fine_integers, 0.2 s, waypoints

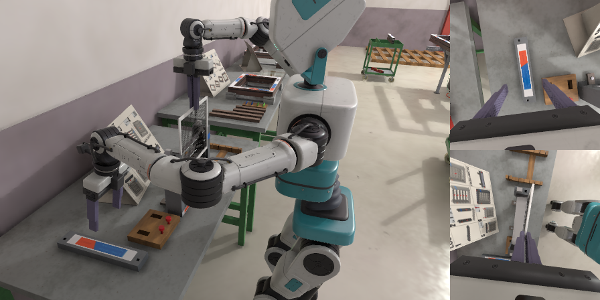R 459 3 392, 0 0 -100, -100 1 0, 4. L 581 399 173, 20 0 -98, 0 -100 0, 95. Base. Camera 47 966 772, 26 -84 -47, -95 -30 2
45889,315,39195,-22129,22288,-2,433,58056,39939,17306,-31222,44,-3139,9487,0,0,0

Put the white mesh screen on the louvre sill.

45888,316,38595,-22123,22297,-17,10,58055,39938,17323,-31225,36,-3122,9487,5,3,-2
